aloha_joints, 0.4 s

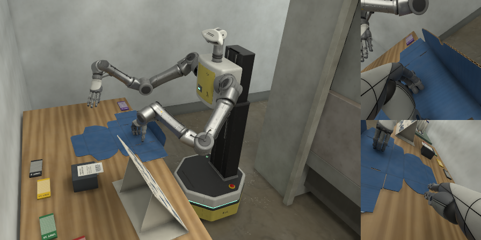R joints 55 21 12 72 48 -107 -48, 754 -290 88, 0 1 -100, 45 89 1, 38, tips 30 105 101, 28 152 109, 4 165 110, -19 156 105. L joints 44 40 -36 111 79 -78 -24, 589 98 18, 1 -1 -100, -9 100 -1, 60, tips 12 -12 134, 25 -89 135, 7 -89 135, -11 -90 132. Torso joints 604. Base. Camera 1030 1543 1009, -38 -78 -50, -91 41 5
[0.763, 0.705, -0.633, 1.937, 1.374, -1.360, -0.422, 0.58, 0.012, -0.012, 0.134, 0.025, -0.089, 0.135, 0.007, -0.089, 0.135, -0.011, -0.090, 0.132, 0.953, 0.366, 0.205, 1.251, 0.836, -1.866, -0.845, 0.37, 0.030, 0.105, 0.101, 0.028, 0.152, 0.109, 0.004, 0.165, 0.110, -0.019, 0.156, 0.105, 0.604, 0.000, 0.000, 0.000]

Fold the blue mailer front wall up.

[0.747, 0.717, -0.635, 1.988, 1.330, -1.354, -0.371, 0.50, 0.013, -0.019, 0.134, 0.025, -0.089, 0.135, 0.007, -0.085, 0.136, -0.011, -0.089, 0.132, 0.985, 0.288, 0.339, 1.177, 0.720, -1.864, -0.961, 0.37, 0.030, 0.104, 0.101, 0.029, 0.155, 0.105, 0.004, 0.166, 0.110, -0.019, 0.156, 0.105, 0.603, 0.000, 0.000, 0.000]
